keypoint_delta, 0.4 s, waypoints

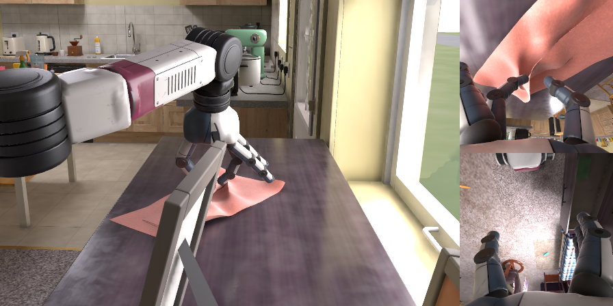R -748 153 184, 0 100 0, 100 0 -4, 126, tips 0 -75 145, 23 74 147, 0 74 147, -23 74 147. L -33 285 822, -3 95 30, -99 0 -11, 25, tips 0 22 145, 23 -103 129, 0 -21 147, -23 -101 131. Camera 1382, 0 28 96, 100 -1 0

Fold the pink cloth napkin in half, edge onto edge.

R500500500 L500511503495500501504500502t500499499i500500500m500500500r500497497
